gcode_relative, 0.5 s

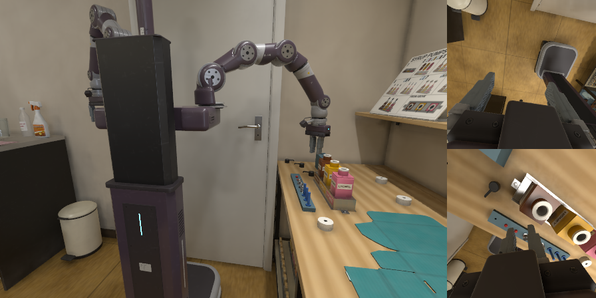R 241 -643 160, 0 0 -100, -71 -70 0, 24. L 198 442 299, 0 0 -100, 0 -100 0, 94. Base. Camera -763 -400 394, 96 19 -23, 19 -98 -1

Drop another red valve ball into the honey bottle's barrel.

T1 G91 G1 X11.1 Y56.8 Z-74.0 A-0.2 B0.0 C0.0 S23.5
T2 G91 G1 X0.2 Y-0.1 Z0.0
